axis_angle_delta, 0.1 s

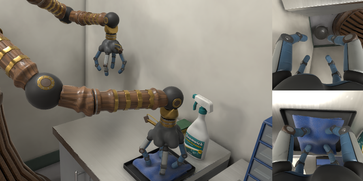R 829 -218 40, 0 -1 -100, 100 3 0, 77, tips 0 -49 179, 49 0 179, 0 48 179, -49 0 179. L 500 390 164, 0 0 -100, -8 -100 0, 99, tips 0 60 179, 60 0 179, 0 -59 179, -59 0 179. Camera 759 -1069 735, -6 90 -42, 99 10 8

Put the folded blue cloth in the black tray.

right position: 0.0 0.0 0.4; gripper: 7.2; thumb: 0.0 0.3 0.0; index: -0.5 0.0 -0.1; middle: 0.0 -0.5 -0.1; ring: 0.4 0.0 -0.1
left position: 0.0 0.0 0.0; gripper: 9.9; thumb: 0.0 -0.1 0.0; index: 0.0 0.0 0.0; middle: 0.0 0.0 0.0; ring: 0.0 0.0 0.0
